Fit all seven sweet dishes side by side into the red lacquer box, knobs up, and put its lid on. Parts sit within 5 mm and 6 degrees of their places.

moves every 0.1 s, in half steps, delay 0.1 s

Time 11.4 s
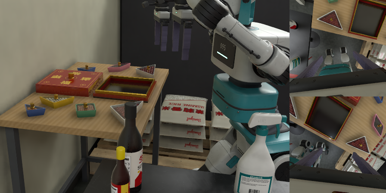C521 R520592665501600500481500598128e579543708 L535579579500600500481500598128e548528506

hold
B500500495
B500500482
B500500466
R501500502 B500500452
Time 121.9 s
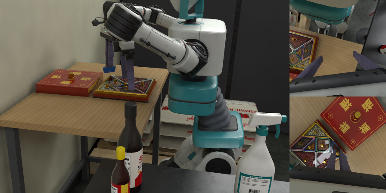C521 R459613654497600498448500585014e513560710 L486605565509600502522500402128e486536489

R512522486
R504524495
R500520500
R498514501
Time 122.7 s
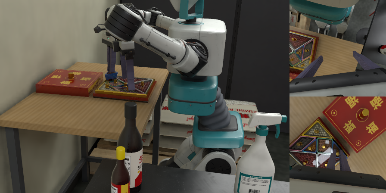C521 R461620651497600498447500585014e512563710 L486605565509600502522500402128e486536489

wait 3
R500502500
R500504500
R500508500
R500510500
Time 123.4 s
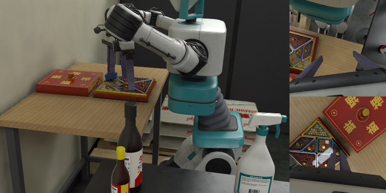C521 R461620651497600498447500585014e512563710 L486605565509600502522500402128e486536489

R500510500
R500510500
R498510501
R498510501
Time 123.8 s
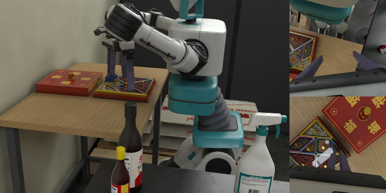C521 R461623651497600498447500585014e512564710 L486605565509600502522500402128e486536489

R500512500
R502512499
R502510499
R500510500
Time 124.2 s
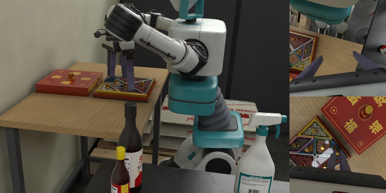C521 R461625651497600498447500585014e512566710 L486605565509600502522500402128e486536489

R500510500e500500500
R500508500e500498500
R498506501e500500500
R500508500e500502500
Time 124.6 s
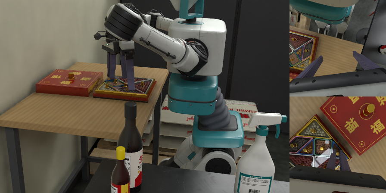C521 R461627651497600498447500585014e512566710 L486605565509600502522500402128e485535489

R500506500
hold
R498502501
hold
hold
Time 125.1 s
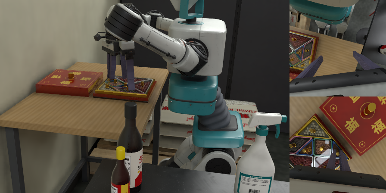C521 R461629651497600498447500585014e512566710 L486605565509600502522500402128e485535489

hold
hold
hold
R500502500500500500514
R500502500500500500512
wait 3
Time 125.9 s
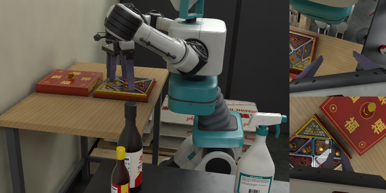C521 R461629651497600498447500585026e512566710 L486605565509600502522500402128e485535489

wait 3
R500490500
R501478502500500500504
R498460501500502500500
R494448499500504500508
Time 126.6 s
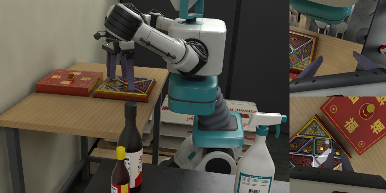C521 R461626652497600498447500585026e512565710 L486605565509600502522500402128e485535489

R475448497500508500500
R452456494500514500503
R433470492500516500500
R421484490502516499504e458484452
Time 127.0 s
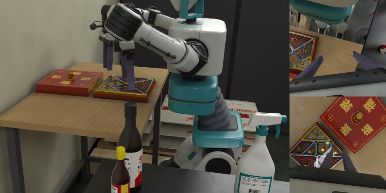C521 R455615651497600498453500588037e509561707 L486605565509600502522500402128e485535489

R417494491502518499500e454488444
R417496491501520502504e456494443
R418502493501520502500e459496441
R418504493501520502503e458498434
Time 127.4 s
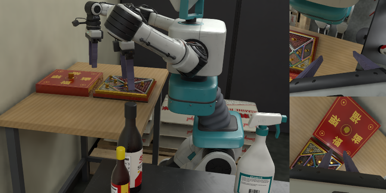C521 R437613649498600499466500594045e499559694 L486605565509600502522500402128e486536489

R414506491500518503500e459500425
R416512489500516503500
R433524492502512503500
R452534494502508503500
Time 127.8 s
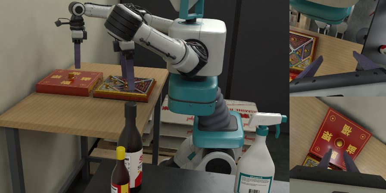C521 R419614647499600499479501598048e489559677 L486605565509600502522500402128e486536489

R473540501502506503500
R488540501
R498530501
R501520502
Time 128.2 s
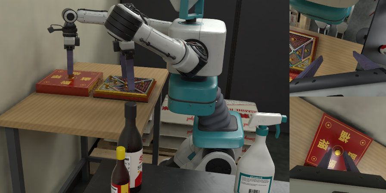C521 R413622646498600500484500599048e486563669 L486605565509600502522500402128e486536489

hold
hold
R500500500
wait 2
R500502500
R503504500
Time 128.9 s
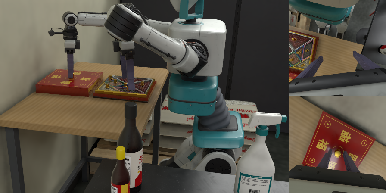C521 R413625646497600500484499599048e487564670 L486605565509600502522500402128e486536489

R506506501
R504508499497500500500
R503508500
hold
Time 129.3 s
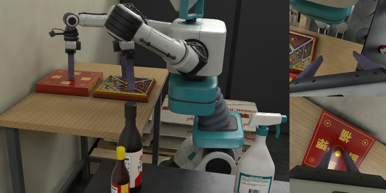C521 R414626646497600500484500599048e487565672 L486605565509600502522500402128e486536489

R500502500
hold
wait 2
R500500500500498500460
R500500500500498500460
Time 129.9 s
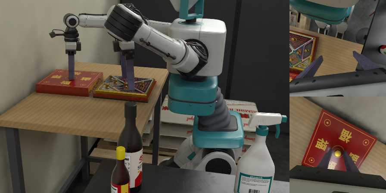C521 R414627647497600499484501599048e487565673 L486605565509600502522500402128e486536489

R500500500500500500460
hold
hold
R500500500500500500468
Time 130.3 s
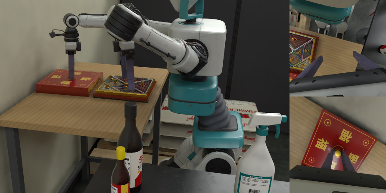C521 R414627647497600499483501599025e487566672 L486605565509600502522500402128e486536489

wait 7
R500498500
R500496500
R500494500
R500492500
R500490500
R500492500
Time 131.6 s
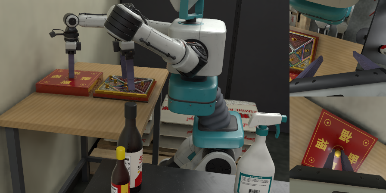C521 R414626647497600499483501599025e487565672 L486605565509600502522500402128e486536489

R500492500
R500492500
hold
hold
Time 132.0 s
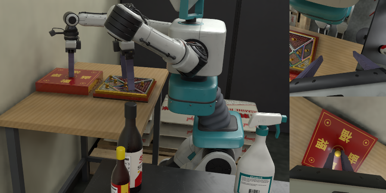C521 R414625647497600499483501599025e487565672 L486605565509600502522500402128e486536489

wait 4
R500496500
R500492500
R500486500
R500484500
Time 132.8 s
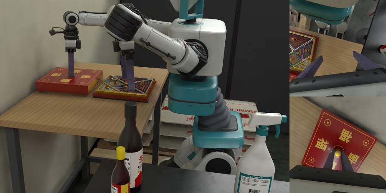C521 R414624647497600499483501599025e487564672 L486605565509600502522500402128e486536489

R502482499
R500478497
R499472498
R502470499
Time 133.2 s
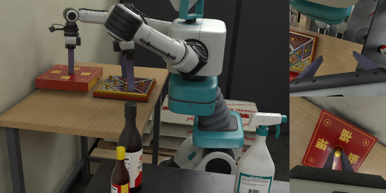C521 R414620646497600499483501599025e487563671 L486605565509600502522500402128e486536489

R503466500
R503462500
R504460499e505474496
R509462498
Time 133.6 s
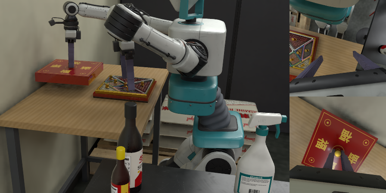C521 R414612646497600499483501599025e487559670 L486605565509600502522500402128e486536489

R522470496
R535482493500502500500
R541490494
R542492492
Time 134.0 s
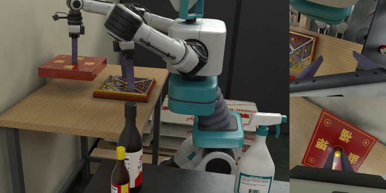C521 R419607646497600500484500599025e489555675 L486605565509600502522500402128e486536489

R542494492
R542496492
R542496492e515496529
R542496492e515492526
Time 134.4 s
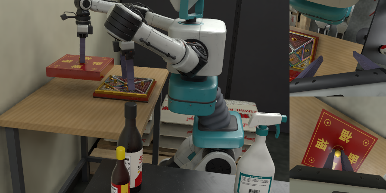C521 R429607644497600499484500599025e493556684 L486605565509600502522500402128e486536489

R543496490e513496523
R543498490e512500521
R542498492499502498500e516496523
R542498492
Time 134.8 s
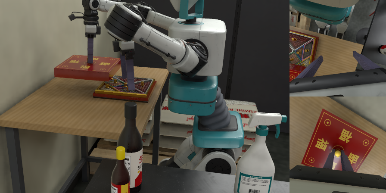C521 R439606642497600499484500599025e497555690 L486605565509600502522500402128e486536489

R542498492
R542498492
R542498492
R542498492
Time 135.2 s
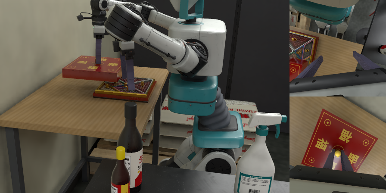C521 R447606640497600499485501599025e500555695 L486605565509600502522500402128e486536489

R542498492502502499500
R542498492
R542498492
R542498492
